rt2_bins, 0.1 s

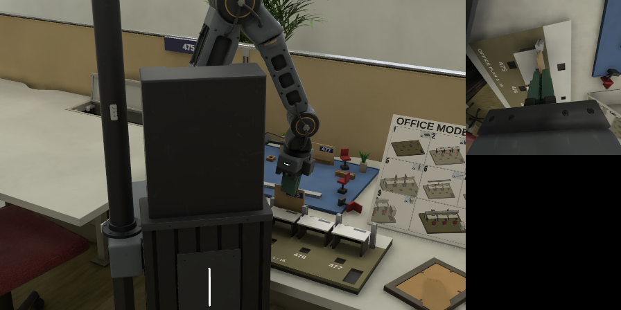R 105 -250 124, 9 11 -99, 76 -65 0, 2. Base. Camera -1267 136 812, 91 -16 -39, -17 -99 0

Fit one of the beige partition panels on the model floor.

0 128 128 126 128 128 128 254 128 128 128
